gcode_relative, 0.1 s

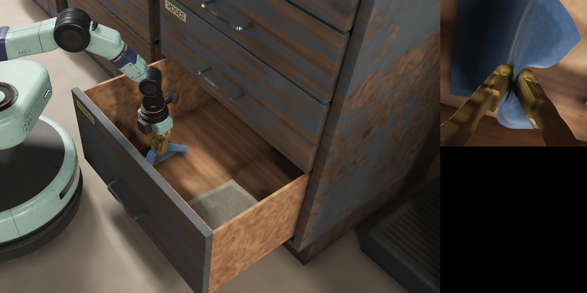R 425 89 230, 5 5 -100, 78 -63 0, 4. Camera 632 -808 1132, -4 72 -70, 99 11 6

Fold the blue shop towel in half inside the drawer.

G91 G1 X-4.6 Y3.9 Z-7.8 A0.0 B0.0 C0.0 S0.0
